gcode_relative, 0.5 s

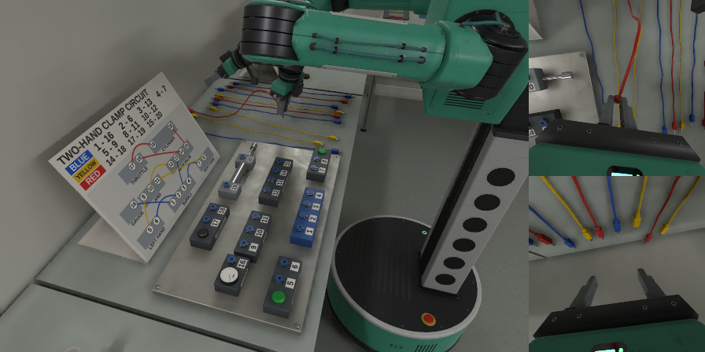R 820 -144 110, 81 -2 -59, 2 100 0, 75. L 513 24 115, 17 -13 -98, -31 -95 7, 12. Base. Camera 273 991 684, 23 -73 -65, -96 -29 -1

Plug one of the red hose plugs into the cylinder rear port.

T1 G91 G1 X17.4 Y65.4 Z-30.3 A0.2 B0.1 C1.0 S50.9
T2 G91 G1 X30.6 Y50.8 Z7.8 A-3.3 B-17.7 C-3.4 S0.0
